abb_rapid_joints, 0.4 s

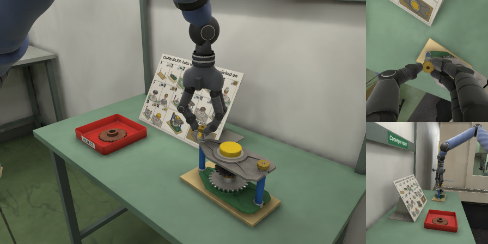R joints 29 135 -49 129 -57 22 -149, 298 -714 177, 0 0 -100, -25 -97 0, 18, tips 0 -21 175, 15 20 177, -15 19 177. Torso joints 588. Base. Camera -477 -731 562, 90 8 -44, 9 -100 0
MoveAbsJ [28.5,134.6,-48.8,128.8,-56.8,22.2,-149.1], vmax, fine, tool0;
g_MoveTo 17.9;
Set_thumb [0.0,-20.7,175.5];
Set_index [15.2,19.8,177.4];
Set_middle [-15.2,19.5,177.1];
Set_torso [587.9];
Set_base [0.0,0.0,0.0];

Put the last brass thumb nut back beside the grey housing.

MoveAbsJ [28.5,134.3,-49.4,128.6,-56.6,21.7,-149.4], vmax, fine, tool0;
g_MoveTo 3.2;
Set_thumb [0.0,-3.7,168.3];
Set_index [15.2,6.6,172.8];
Set_middle [-15.2,6.5,172.6];
